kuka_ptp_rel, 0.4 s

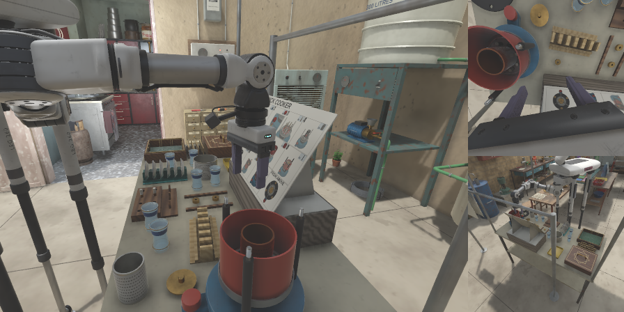R joints 49 105 -92 86 -74 89 -8, 804 -50 242, 0 0 -100, -70 71 1, 78. Torso joints 688. Base. Camera 854 -536 471, -16 92 -35, 98 18 2

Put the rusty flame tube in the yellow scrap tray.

PTP_REL {A1 2.39, A2 -2.19, A3 -2.29, A4 -9.98, A5 -1.69, A6 0.01, A7 -6.52}
